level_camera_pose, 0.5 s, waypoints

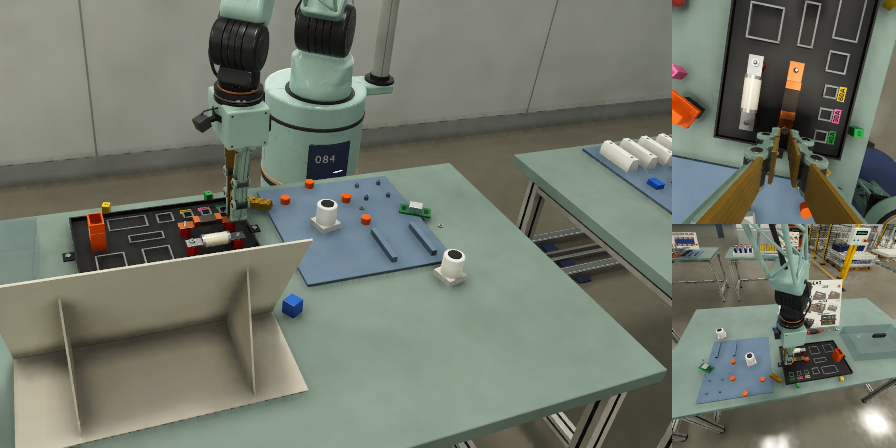R -128 760 1158, 0 100 0, -43 0 90, 13. Base. Camera 1617, 5 56 83, 100 -10 0
R468690539500600500457500590013 B500500500

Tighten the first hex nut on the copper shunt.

R466690541500600500404500529013
